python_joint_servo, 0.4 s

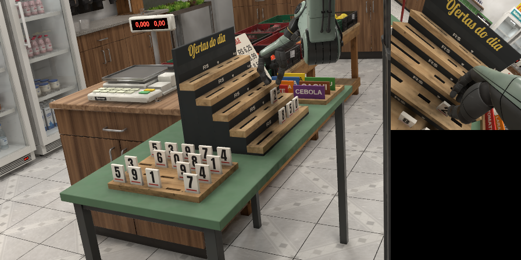R joints 80 10 95 36 -87 -63, 289 -452 945, 5 -1 -100, 97 -23 5, 19, tips 19 37 149, 31 75 150, 8 76 150, -13 48 79. Torso joints 800. Base. Camera 19 1319 1391, 30 -90 -32, -95 -27 -13
arm.servo_j([1.403, 0.172, 1.653, 0.630, -1.525, -1.106])
arm.gripper.move(0.019)
arm.move_thumb(0.019, 0.037, 0.149)
arm.move_index(0.031, 0.075, 0.150)
arm.move_middle(0.008, 0.076, 0.150)
arm.move_ring(-0.013, 0.048, 0.079)
torso.move(0.800)
base.move(0.000, 0.000, 0.000)

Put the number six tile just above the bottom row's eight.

arm.servo_j([1.324, 0.076, 1.820, 0.562, -1.480, -0.912])
arm.gripper.move(0.028)
arm.move_thumb(0.019, 0.032, 0.149)
arm.move_index(0.031, 0.080, 0.150)
arm.move_middle(0.008, 0.080, 0.151)
